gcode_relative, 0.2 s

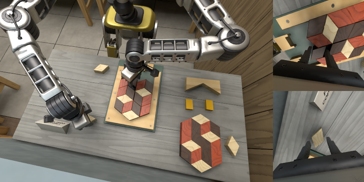R 558 -62 45, 0 0 -100, -75 -66 0, 53. L 356 105 46, 6 -4 -100, 86 -50 8, 44. Base. Camera 621 176 641, -34 -8 -94, -17 98 -2

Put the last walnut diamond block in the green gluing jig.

T1 G91 G1 X-0.1 Y0.2 Z-8.0 A0.2 B-0.1 C-0.3 S53.4
T2 G91 G1 X-1.2 Y0.8 Z3.8 A-3.2 B-5.6 C0.2 S44.4
